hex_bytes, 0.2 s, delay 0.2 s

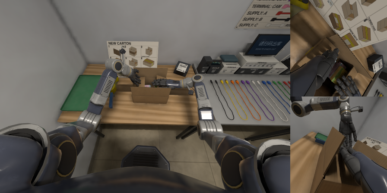R 132 581 427, -49 87 -7, -84 -45 31, 30, tips 55 104 75, 27 144 96, 7 153 103, -18 146 96, -40 123 84. L 7 463 483, 95 29 12, 31 -85 -43, 28, tips 55 -104 74, 26 -144 96, 5 -151 105, -18 -140 103, -40 -123 85. Base. Head 3 56. Camera 1435, 0 83 56, 100 0 0

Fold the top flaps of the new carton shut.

7D58FA93D7FF7C571DB048008008008008008008008008008008008008008008008027E47AD800800800B388008008008008008007F97E57DE8067F47D7800800800800800800800800
